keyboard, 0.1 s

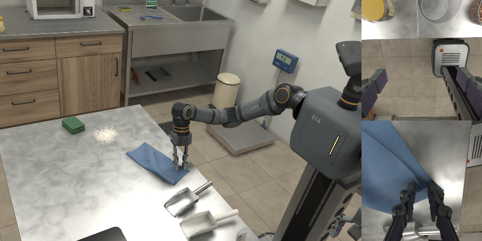R 119 876 1018, 10 94 -31, 96 -1 29, 20. L 532 661 501, 0 100 0, -53 0 85, 106. Camera 900, 7 54 84, 99 -14 0

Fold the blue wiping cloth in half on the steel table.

R> a2 x6
